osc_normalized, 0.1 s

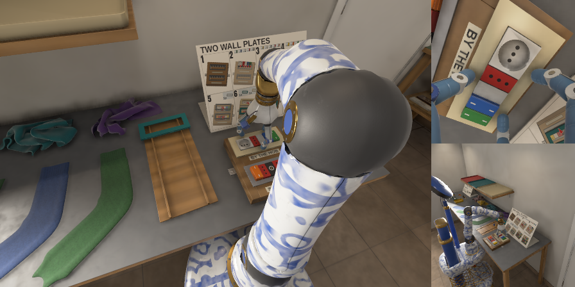R 395 -126 57, 1 -1 -100, 100 3 1, 81, tips 0 -49 147, 42 24 146, -42 24 147. Base. Head -16 50. Camera 13 130 535, 62 -18 -77, -28 -96 0

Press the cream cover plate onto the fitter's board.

[0.000, 0.000, 0.023, 0.000, 0.000, 0.000, -0.14, 0.000, 0.000, 0.000, 0.003, 0.007, 0.006, 0.000, 0.000, 0.000, 0.000, 0.000, 0.000, 0.000, 0.000]
